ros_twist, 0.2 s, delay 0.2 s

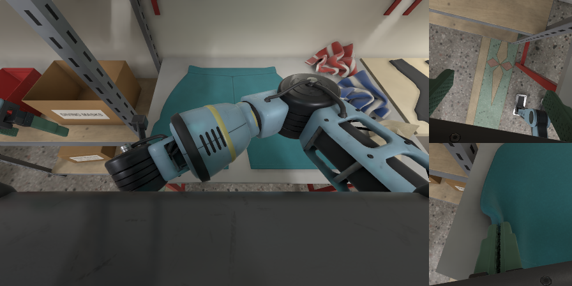R 373 170 798, 50 25 -83, 46 -89 0, 3. L 380 412 911, 21 0 -98, 0 -100 0, 110. Base. Head 0 63. Camera 207 0 1191, 46 0 -89, 0 -100 0

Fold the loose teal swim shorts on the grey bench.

right_twist: {linear: {x: -0.012, y: -0.067, z: 0.081}, angular: {x: -0.02, y: 0.13, z: -0.26}}
right_gripper: {position: 0.000}
left_twist: {linear: {x: 0.000, y: 0.000, z: 0.000}, angular: {x: 0.00, y: 0.00, z: 0.00}}
left_gripper: {position: 0.110}
cmd_vel: {linear: {x: 0.000, y: 0.000}, angular: {z: 0.00}}
head: {pan: 0.00, tilt: 0.00}
